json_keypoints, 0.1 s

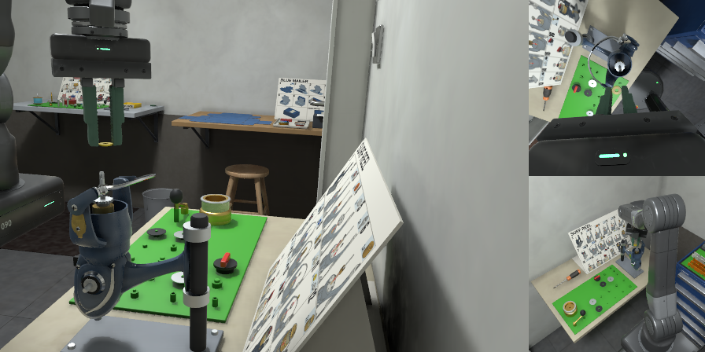R 466 -243 274, 0 1 -100, -82 -57 0, 17. Base. Camera 747 -768 373, -13 96 -25, 99 15 5
{"arm": {"points": [466.3, -243.4, 393.8, 481.4, -232.1, 273.8, 451.2, -253.3, 273.7]}, "base": [0.0, 0.0, 0.000]}

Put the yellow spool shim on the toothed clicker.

{"arm": {"points": [475.0, -269.4, 389.9, 487.0, -259.8, 269.9, 463.0, -280.3, 270.0]}, "base": [-0.1, 0.0, 0.000]}
